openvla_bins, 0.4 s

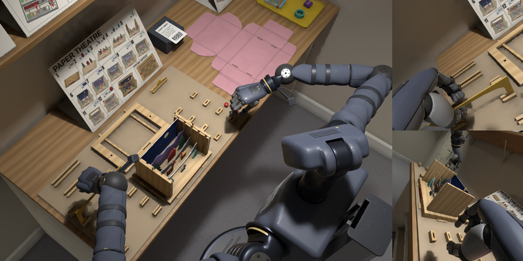R 146 -60 1507, -44 60 67, -80 7 -59, 17, tips 14 24 124, 15 69 126, 6 43 74, -10 40 66, -21 39 60. L -307 178 1308, -6 51 86, 81 53 -26, 14, tips 15 -32 124, 23 -62 125, 6 -62 125, -10 -41 66, -21 -39 60. Base. Camera 2194, 7 -52 -85

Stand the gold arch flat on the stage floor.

128 128 128 128 128 128 46 128 128 128 128 128 128 128 128 128 128 128 128 128 128 128 127 133 135 128 128 128 37 128 128 128 128 128 128 128 128 128 128 128 128 128 128 128 128 128 128
